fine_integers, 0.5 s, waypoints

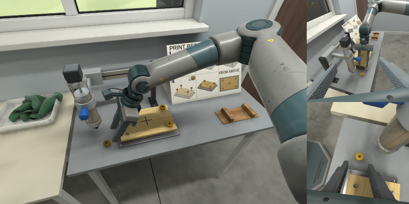R 502 45 77, -1 45 -90, 100 6 2, 51. L 403 311 391, 37 -82 -44, -91 -41 0, 110. Base. Head -14 44. Camera 134 -18 575, 70 -17 -70, -24 -97 0
50187,4501,7701,-18975,-20321,-4652,5085,40251,31130,39126,19053,-12275,11857,11000,0,0,0,-2429,7665

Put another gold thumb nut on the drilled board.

50646,7879,5072,-19120,-19339,-5180,5085,40213,31110,39091,19054,-12282,11853,11000,2,-6,3,-2425,7665
